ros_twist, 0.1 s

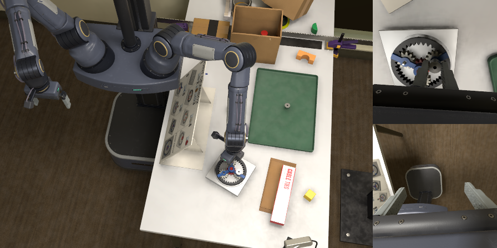R 409 -176 439, 0 0 -100, 0 -100 0, 110. L 403 491 67, -1 0 -100, -84 54 1, 23. Base. Camera 1100 453 1792, -44 -9 -90, -13 99 -4

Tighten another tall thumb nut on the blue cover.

right_twist: {linear: {x: 0.000, y: 0.000, z: 0.000}, angular: {x: 0.00, y: 0.00, z: 0.00}}
right_gripper: {position: 0.110}
left_twist: {linear: {x: 0.005, y: 0.004, z: 0.001}, angular: {x: 0.00, y: 0.00, z: 0.00}}
left_gripper: {position: 0.038}
cmd_vel: {linear: {x: 0.000, y: 0.000}, angular: {z: 0.00}}
